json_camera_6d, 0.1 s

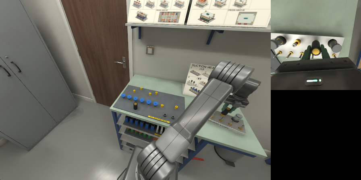R 658 146 718, 0 78 63, 91 26 -33, 33. Base. Camera 1533, 0 -78 -63
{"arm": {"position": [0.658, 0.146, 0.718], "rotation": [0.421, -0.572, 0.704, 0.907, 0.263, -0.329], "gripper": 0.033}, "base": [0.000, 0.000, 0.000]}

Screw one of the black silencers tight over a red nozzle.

{"arm": {"position": [0.658, 0.148, 0.720], "rotation": [0.348, -0.590, 0.728, 0.937, 0.218, -0.271], "gripper": 0.024}, "base": [0.000, 0.000, 0.000]}
